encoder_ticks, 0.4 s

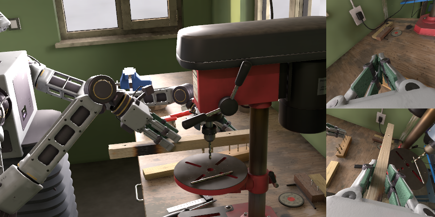R joints 18 64 10 120 -120 85 22, 587 -449 272, 73 1 -68, 1 -100 1, 31. L joints 62 -9 -38 46 39 -46 -12, 843 -156 112, 62 -56 -55, -67 -74 -1, 3. Torso joints 330. Camera 484 -1432 752, 9 92 -37, 99 -12 -6
2257,2775,2167,3419,682,3010,2296,31,2752,1948,1620,2576,2492,1522,1916,3,330

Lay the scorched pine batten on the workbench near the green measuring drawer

2418,2724,1958,3462,613,3038,2395,0,2755,2003,1637,2677,2500,1441,1940,0,330
